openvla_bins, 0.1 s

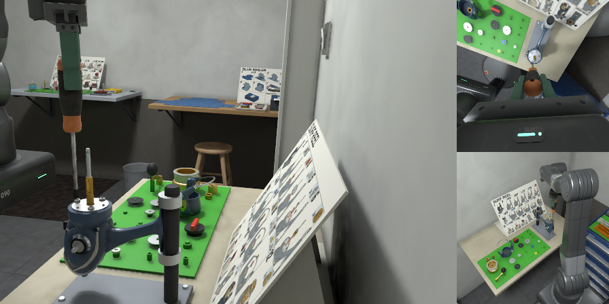R -213 -99 525, -2 97 25, 32 25 -91, 31. Base. Camera 373, 5 -97 -25

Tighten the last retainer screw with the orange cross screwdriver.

128 129 127 126 171 139 1 128 128 128
